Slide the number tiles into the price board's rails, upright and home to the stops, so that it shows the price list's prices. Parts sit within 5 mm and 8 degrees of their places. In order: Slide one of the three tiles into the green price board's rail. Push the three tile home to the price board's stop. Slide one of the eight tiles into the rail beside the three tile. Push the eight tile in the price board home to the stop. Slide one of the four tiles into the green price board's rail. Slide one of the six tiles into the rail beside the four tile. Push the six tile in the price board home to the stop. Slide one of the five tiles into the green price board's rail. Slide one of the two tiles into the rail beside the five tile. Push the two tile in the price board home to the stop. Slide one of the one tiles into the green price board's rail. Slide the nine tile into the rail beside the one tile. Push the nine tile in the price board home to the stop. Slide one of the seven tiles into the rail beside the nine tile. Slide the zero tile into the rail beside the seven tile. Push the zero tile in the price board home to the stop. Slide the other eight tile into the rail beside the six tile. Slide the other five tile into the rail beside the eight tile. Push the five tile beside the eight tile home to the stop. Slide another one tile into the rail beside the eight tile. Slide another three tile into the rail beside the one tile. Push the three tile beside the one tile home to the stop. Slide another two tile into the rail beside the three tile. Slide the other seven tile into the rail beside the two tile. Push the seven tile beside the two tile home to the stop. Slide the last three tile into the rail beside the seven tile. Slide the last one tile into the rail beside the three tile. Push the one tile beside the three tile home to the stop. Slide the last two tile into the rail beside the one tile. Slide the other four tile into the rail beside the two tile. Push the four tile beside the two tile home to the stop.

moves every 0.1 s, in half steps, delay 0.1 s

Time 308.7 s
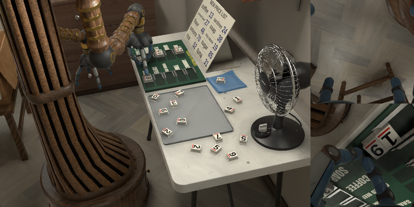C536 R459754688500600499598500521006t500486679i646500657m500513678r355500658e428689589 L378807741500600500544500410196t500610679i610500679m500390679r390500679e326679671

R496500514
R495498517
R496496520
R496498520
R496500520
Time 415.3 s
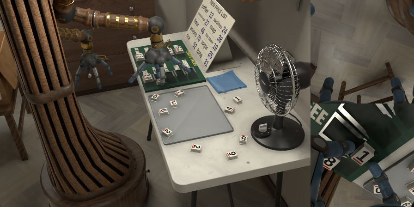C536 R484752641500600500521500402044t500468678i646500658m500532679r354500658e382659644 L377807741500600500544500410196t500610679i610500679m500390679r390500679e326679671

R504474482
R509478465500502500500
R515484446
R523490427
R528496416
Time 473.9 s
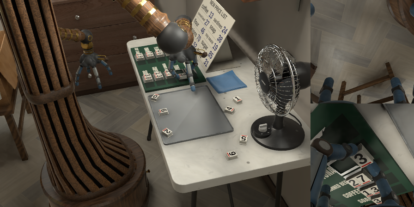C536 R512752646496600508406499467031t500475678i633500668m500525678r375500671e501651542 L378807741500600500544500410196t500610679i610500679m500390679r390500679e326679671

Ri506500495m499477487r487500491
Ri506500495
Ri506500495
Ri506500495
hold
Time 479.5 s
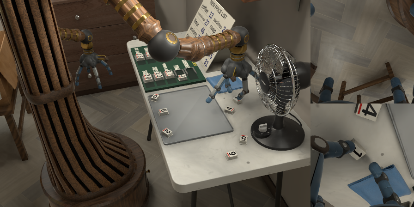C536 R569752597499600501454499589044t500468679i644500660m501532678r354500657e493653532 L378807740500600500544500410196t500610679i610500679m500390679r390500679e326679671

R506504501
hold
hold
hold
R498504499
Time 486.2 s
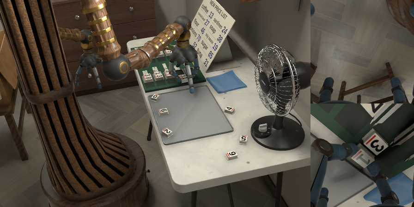C536 R514753639500600500598500521031t500475679i626500673m500526679r368500667e445686560 L378807741500600500544500410196t500610679i610500679m500390679r390500679e326679671

Ri507500495
Ri507500495
hold
hold
R497502501
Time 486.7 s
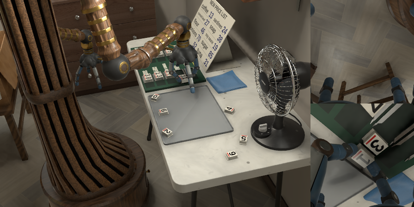C536 R514753639500600500598500521031t500475679i632500669m500526678r360500661e445686560 L378807741500600500544500410196t500610679i610500679m500390679r390500679e326679671

R495504502
R495506502500502500500
R497506501
R497504507
R496500514
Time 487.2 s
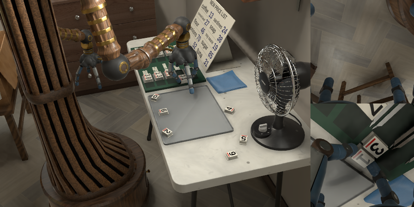C536 R513754640500600500598500521031t500475679i632500669m500526678r360500661e445686561 L378807741500600500544500410196t500610679i610500679m500390679r390500679e326679671

R495500517
R494500519
R496500520
R496498520
R496498518
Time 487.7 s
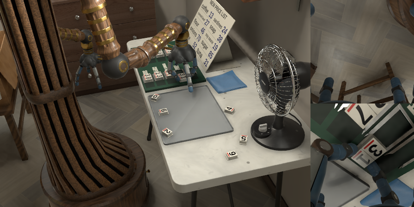C536 R512755645500600500598500521031t500475679i632500669m500526678r360500661e443687567 L378807741500600500544500410196t500610679i610500679m500390679r390500679e326679671

R497500512
R497500507
hold
hold
hold
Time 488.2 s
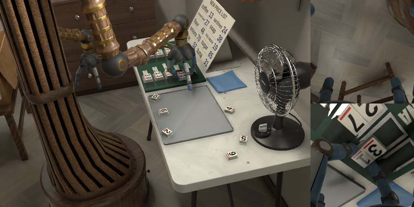C536 R512755647500600500598500521031t500475679i632500669m500526678r360500661e442688570 L378807741500600500544500410196t500610679i610500679m500390679r390500679e326679671

Rt500504499m500495498
Rt500499500i501500500m500499500
Rm500501500
Rt500498500m500502500
Rt500498500i500500501
Rt500497500i498500502m500503500
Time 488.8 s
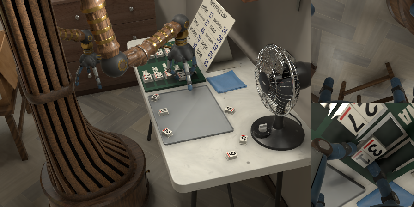C536 R512755647500600500598500521036t500473679i633500668m500528679r360500661e442688570 L378807741500600500544500410196t500610679i610500679m500390679r390500679e326679671

Rt500495500i505500496m500504500r498500499
Ri507500495r496500498
Ri512500490r496500498
Ri509500492
R500498496i507500494m500501500r499500499
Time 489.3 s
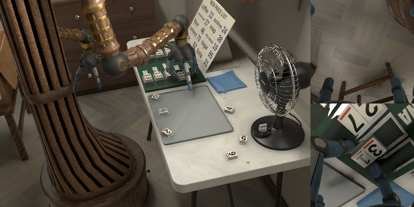C536 R512755647500600500598500521044t500468679i640500663m500532679r355500658e442688570 L378807741500600500544500410196t500610679i610500679m500390679r390500679e326679671

R501496487
R501496478
R503498469
R503498469r499500500
R501498474
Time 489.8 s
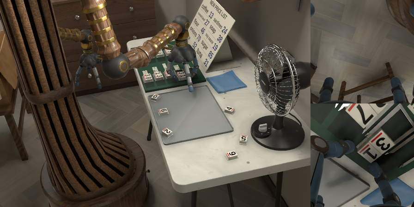C536 R513754642501600500598499521045t500468679i646500658m500532679r354500657e445686562 L378807741500600500544500410196t500610679i610500679m500390679r390500679e326679671

R500500485
hold
R498498499
R498498499500498500500
hold
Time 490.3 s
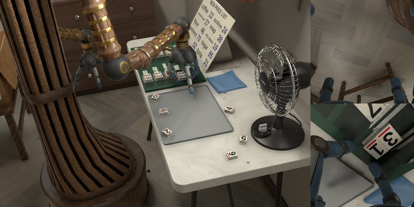C536 R513754640500600500598500521045t500468679i646500658m500532679r354500657e445686560 L378807741500600500544500410196t500610679i610500679m500390679r390500679e326679671

hold
Rt500506500m500494500
Rt500512500m500489500
Rt500513500m500488500
Rt500513500m500487500
Rt500504498m500494497
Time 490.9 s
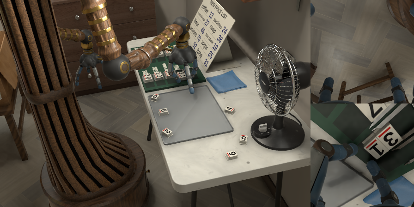C536 R513754640500600500598500521023t500480679i646500658m500522679r354500658e445686560 L378807741500600500544500410196t500610679i610500679m500390679r390500679e326679671

Rt500514492i497500503m500480489r503500503
Rt500503500i500500499m500496500r501500500
Rt500507497i499500501m500491496r501500501
Rt500513492i496500503m500481487r503500503
Rt500498502i502500499m500503503r498500498
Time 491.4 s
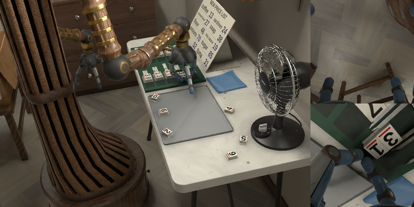C536 R513754640500600500598500521000t500490676i645500659m500509675r355500659e445686560 L378807741500600500544500410196t500610679i610500679m500390679r390500679e326679671

Rt500504498i498500501m500493496r501500501
Rt500495504i504500497m500508505r497500497
Rt500503498i501500500m500496497r501500500
Rt500512493i494500505m500484490r504500503
R499498502t500500501i500500499m500501501r498500498
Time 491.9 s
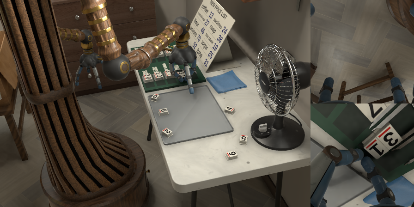C536 R513754640500600500598500521000t500492676i644500659m500507674r360500663e445686560 L378807741500600500544500410196t500610679i610500679m500390679r390500679e326679671

R497500507t500505497i499500501m500494496r497500497
R495500515t500495503i505500496m500506504r495500496
R496500520i505500496r495500496
R495498522i505500496
R495498522r495500496
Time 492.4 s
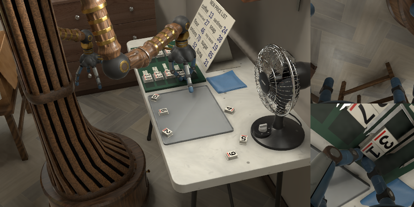C536 R512754644500600500598500521005t500487679i644500660m500512678r357500660e444687565 L378807741500600500544500410196t500610679i610500679m500390679r390500679e326679671

R495498522r497500497e486506531
R494500524
R493500521
R494500515
R495500511
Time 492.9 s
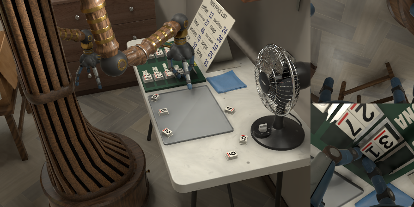C536 R511755650500600500598500521006t500487679i646500658m500513678r354500658e441688572 L378807741500600500544500410196t500610679i610500679m500390679r390500679e326679671

R496498509
R497498507
hold
hold
R499496497m501501501
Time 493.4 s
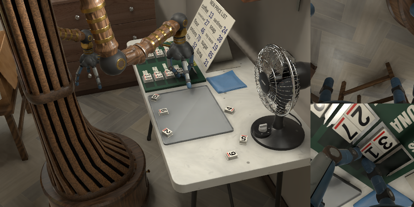C536 R510754651500600500598500521006t500487679i646500658m499513678r354500658e440688574 L378807741500600500544500410196t500610679i610500679m500390679r390500679e326679671

R500492496
R500486496
R498482495
R498484495
R499488497
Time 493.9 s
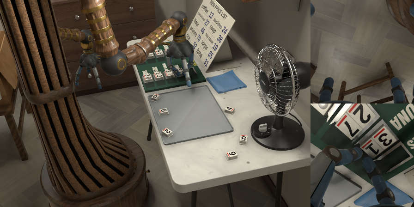C536 R510751651501600500598500521007t500487679i646500658m500514679r354500658e441688573 L378807741500600500544500410196t500610679i610500679m500390679r390500679e326679671

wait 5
R499498497
hold
hold
hold
R497492497t500495500m500504500
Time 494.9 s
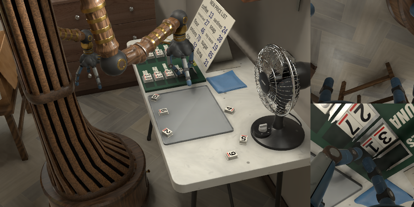C536 R510750651500600500598500521007t500487679i646500658m500514679r354500658e441688573 L378807741500600500544500410196t500610679i610500679m500390679r390500679e326679671

R497484492500502500500t500489500m500510500
R495480476500508500500t500485500m500515500
R491480457502516501500t500486500m500515500
R488484433502522501500m500510500
R484486418500526500500
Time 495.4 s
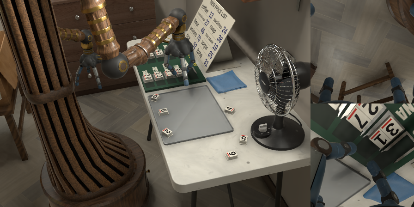C536 R509746642501600500599499511040t500469679i646500658m500529679r354500658e444686560 L378807741500600500544500410196t500610679i610500679m500390679r390500679e326679671

R481490410499530502500t500499500e502476400
R480494408501530503500e514464388
R480496406501530503500e528448377
R481496404499532502500e533436377
R482496402499532502500e530426382
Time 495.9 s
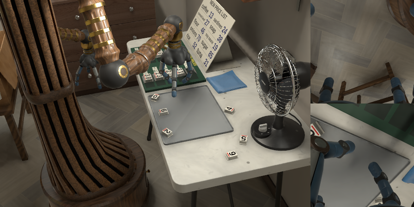C536 R504744617502600500598498481043t500468679i646500658m500531679r354500657e449674528 L378807740500600500544500410196t500610679i610500679m500390679r390500679e326679671

R482498402501532503500e526420387
R481500404501532503500e523414394
R483500405501532503500e520408401
R486500404501532503500e519404408
R484502403502532501500e518400416
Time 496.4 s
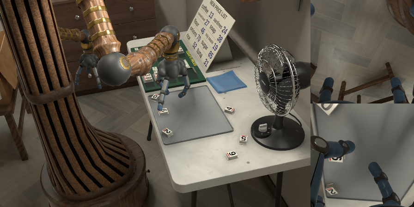C536 R499745590501600500588499452043t500468679i646500658m500531679r354500657e454650500 L378807740500600500544500410196t500610679i610500679m500390679r390500679e326679671

R484504403500532500500e516398424
R483504405499532502500e518398436
R482506407501532503500e518398445
R480508408502532501500e517400453
R481512410500530500500e519406462
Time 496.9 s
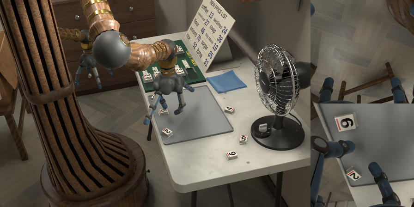C536 R494747564501600500568500427043t500468679i646500658m500531679r354500657e458623482 L378807740500600500544500410196t500610679i610500679m500390679r390500679e326679671

R483514416500528500500e506426472
R486514428499524502500
R488516444499518502500e454494484
R490516467500510500500
R494512484500506500500e471512496
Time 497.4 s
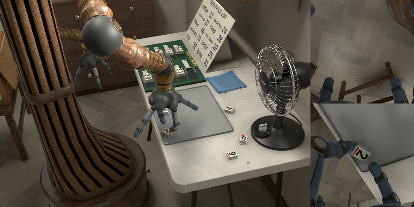C536 R491751546500600500552500415043t500468679i646500658m500531679r354500657e452614477 L378807740500600500544500410196t500610679i610500679m500390679r390500679e326679671

R498506495
hold
hold
hold
hold
hold
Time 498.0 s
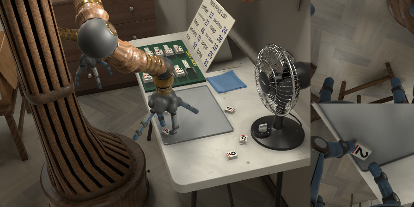C536 R491752545500600500551500414043t500468679i646500658m500531679r354500657e450615477 L378807740500600500544500410196t500610679i610500679m500390679r390500679e326679671

R498498504
hold
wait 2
R499504502
R498508504
R498512504e490514502
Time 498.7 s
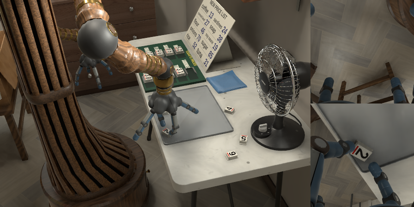C536 R491753546500600500551500414043t500468679i646500658m500531679r354500657e450616477 L378807740500600500544500410196t500610679i610500679m500390679r390500679e326679671

R497512503
R497512503
R499512502e492516503
R499512502
R499510502
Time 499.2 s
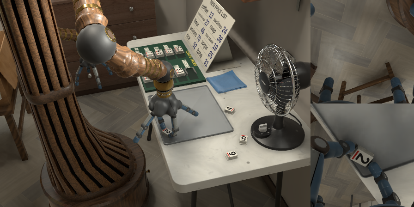C536 R491757546500600500551500414043t500468679i646500658m500531679r354500657e448621479 L378807740500600500544500410196t500610679i610500679m500390679r390500679e326679671

hold
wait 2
Rt500503500m500497500
Rt500505500m500495500
Rt500505500m500495500
R499490502t500512495i498500502m500483492r503500503
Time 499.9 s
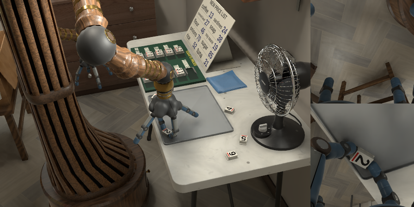C536 R491758546500600500551500414037t500472679i646500658m500528679r354500657e448621479 L378807740500600500544500410196t500610679i610500679m500390679r390500679e326679671

R501482503t500522487i494500505m500468480r507500506e509484495
R504478502t500517491i493500506m500475486e519474496
R505476504500498500500t500512494i492500506m501481491r508500506e524472495
R507472518500494500500t500515492i492500506m502476487r508500506
R510470537500490500500t500516492i492500506m502475486r508500506e515502505
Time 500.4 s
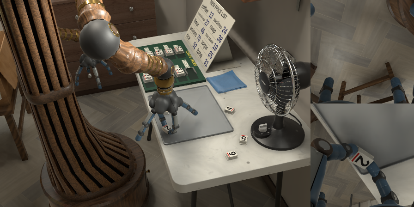C536 R492753547500600500552500415031t500475678i638500665m499526678r362500664e452616478 L378807740500600500544500410196t500610679i610500679m500390679r390500679e326679671

R518472558500484500500t500515492i492500505m502476487r508500505
R524476579500476500500i492500505r508500505
R528482591500472500500t500514493i492500505m502477488r508500505
R530486594500472500500i492500505m501478488r508500505
R530488596500472500500i493500504r508500504e588522554
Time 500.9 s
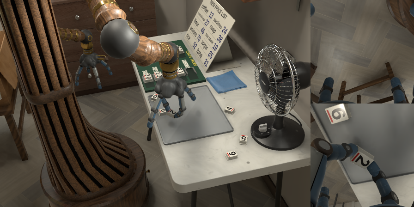C536 R499746569500600500570500429031t500475678i625500673m500525678r375500673e469621486 L378807740500600500544500410196t500610679i610500679m500390679r390500679e326679671

R531490597500470500500t500513493m501479488r505500502
R531492597501470498500m501480489r503500501
R531494599501472498500t500512494i498500501r504500502
R531494597501470498500e582516578
R531494597500470500500
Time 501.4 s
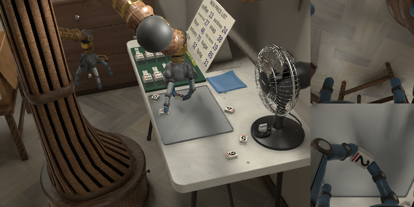C536 R508745596500600500588500452031t500475678i620500676m500525678r383500677e493627505 L378807740500600500544500410196t500610679i610500679m500390679r390500679e326679671

R530496596500470500500
R528496595501470498500e565510586
R530498596501470498500
R531502597503472499500
R531506597503472499500e550506594
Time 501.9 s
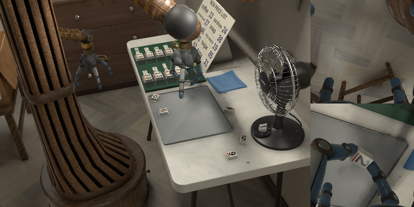C536 R516744621500600500597500476031t500475678i619500676m500525678r384500677e508629525 L378807740500600500544500410196t500610679i610500679m500390679r390500679e326679671

R530508594501470498500
R528510591501472498500
R526514584501474498500
R522520564501480498500
R515522546503486499500e509506554
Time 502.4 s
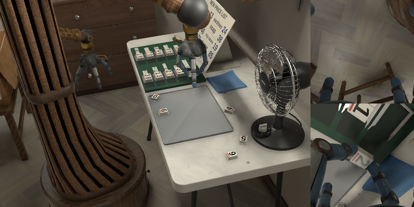C536 R525749647500600499600500504031t500475678i619500676m500525678r384500677e519632554 L378807741500600500544500410196t500610679i610500679m500390679r390500679e326679671

R507520523503492499500
R500516504
hold
R498500499
hold
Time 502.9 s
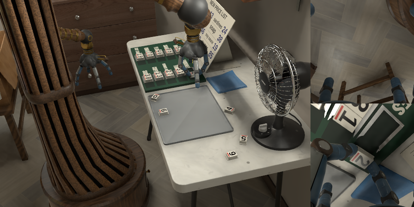C536 R526753650500600500600500507031t500475678i619500676m500525678r384500677e519633558 L378807740500600500544500410196t500610679i610500679m500390679r390500679e326678671

hold
Ri507500495m502480489r493500495
Rr491500494
Ri507500495r489500493
Ri510500493r487500492
Ri510500492r487500491
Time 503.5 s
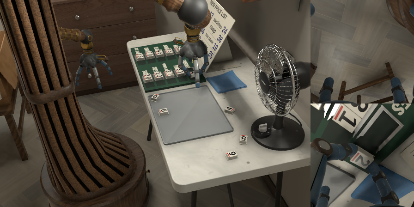C536 R526753650500600500600500507031t500475678i626500671m500525678r375500671e519633558 L378807741500600500544500410196t500610679i610500679m500390679r390500679e326678671

Ri511500492r488500491
Ri509500493m501480489r491500493
hold
hold
hold
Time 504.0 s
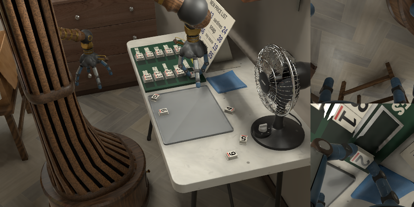C536 R526753650500600500600500507031t500475678i640500661m500525678r360500661e519633558 L378807741500600500544500410196t500610679i610500679m500390679r390500679e326678671

hold
R499498497
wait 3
R496500498
R494502499
R491504500
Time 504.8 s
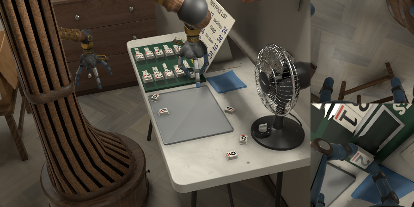C536 R526753650500600500600500507031t500475678i640500661m500525678r360500661e519633558 L378807741500600500544500410196t500610679i610500679m500390679r390500679e326678671

R493506501500502500500
R496506500
R498504499
R499502497
hold
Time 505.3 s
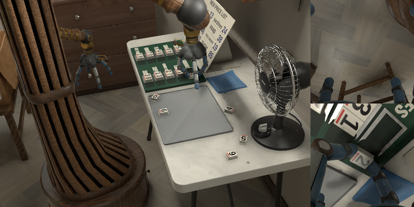C536 R525755650500600500600500506031t500475678i640500661m500525678r360500661e519634558 L378807741500600500544500410196t500610679i610500679m500390679r390500679e326678671

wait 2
Rt500506497m501490495
Rt500501500m500499500
Rt500499500m500501500
Rt500499500m500502500
Rt500498499m500502499
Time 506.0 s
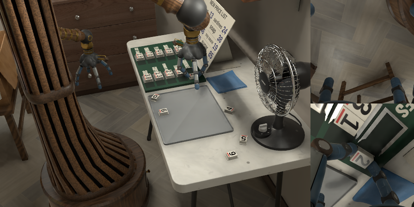C536 R525755650500600500600500506033t500474679i640500661m500527679r360500661e518634558 L378807741500600500544500410196t500610679i610500679m500390679r390500679e326678671

Rt500497499m500502499
Rm500502500
Rt500498500i502500499m500503500r498500499
R498494499t500498501i504500498m500502501r496500498
R498488499m500502501
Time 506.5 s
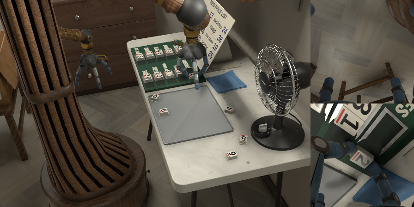C536 R525755650500600500600500506040t500470678i640500660m500530678r360500660e519634558 L378807741500600500544500410196t500610679i610500679m500390679r390500679e326678671

R498480499i503500498r497500498
R498474499r499500500
R499476488500498500500i502500499r499500500
R499480473500496500500r499500500e507480479
R505484459500488500500
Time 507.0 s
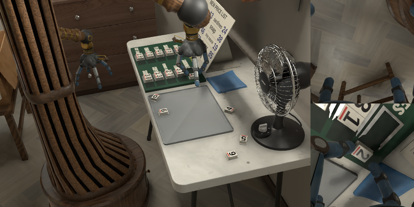C536 R525749648500600500600500507043t500469679i646500657m500531679r355500658e520630554 L378807741500600500544500410196t500610679i610500679m500390679r390500679e326679671

R509486449500478500500
R511490446499472502500
R515492447499468502500e510462472
R517492453500466500500
R519490458500464500500
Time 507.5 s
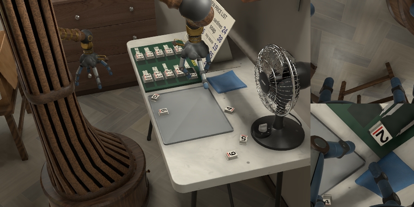C536 R528746634500600501595500532043t500469679i646500657m500531679r354500658e522621544 L378807740500600500544500410196t500610679i610500679m500390679r390500679e326679671

R518492460498464499500
R520494461498466499500
R517496462499466502500
R519496462500466500500e509466491
R516498463500466500500e503474488
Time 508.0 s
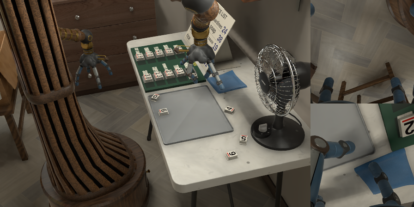C536 R534745623500600500579500562043t500469679i646500657m500531679r354500658e523612539 L378807740500600500544500410196t500610679i610500679m500390679r390500679e326679671

R515496467500466500500e491496476
R516496468500464500500e489500475
R516496468500464500500e492496479
R518496469500466500500e488502477
R518498469498466499500e490504478
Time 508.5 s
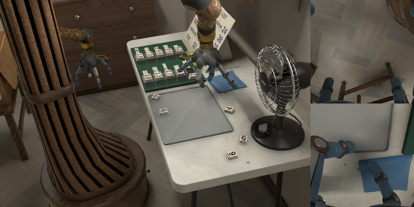C536 R539745614500600501553500585043t500469679i646500657m500531679r354500658e521610532 L378807740500600500544500410196t500610679i610500679m500390679r390500679e326678671

R517500471498466499500
R515500472500466500500e498490490
R517500472500466500500e488500482
R516502470500466500500e488506482
R516502470500466500500e490502483
